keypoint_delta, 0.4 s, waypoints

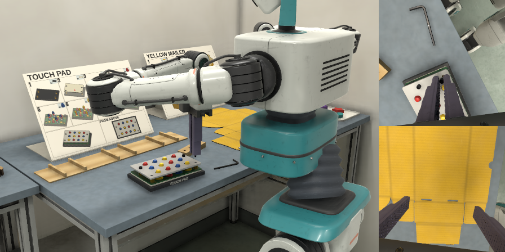R 261 404 1557, 0 100 0, 61 0 -79, 126. L 18 456 1198, 0 100 0, 38 0 -92, 9. Base. Camera 1354, 0 30 95, 100 0 0

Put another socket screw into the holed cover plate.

R500500500 L500503495501500506499500495 B500500500
